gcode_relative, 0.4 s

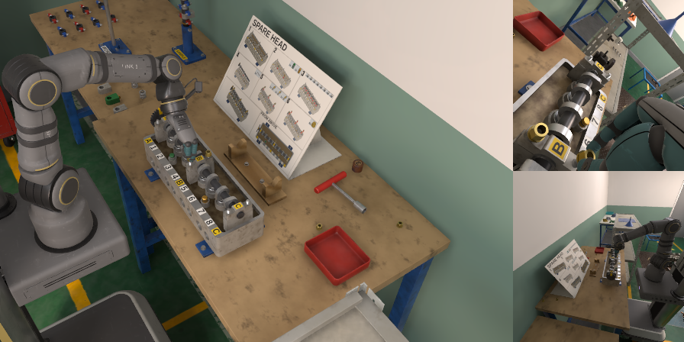R 381 -56 176, 0 0 -100, -18 -98 0, 2, tips 13 29 104, 13 49 105, 5 38 53. Base. Camera -20 -934 1101, 39 58 -72, 84 -55 2

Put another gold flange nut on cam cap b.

G91 G1 X0.0 Y0.0 Z0.0 A0.0 B0.0 C0.0 S0.0
M100 (thumb) 0.9 -0.5 0.8
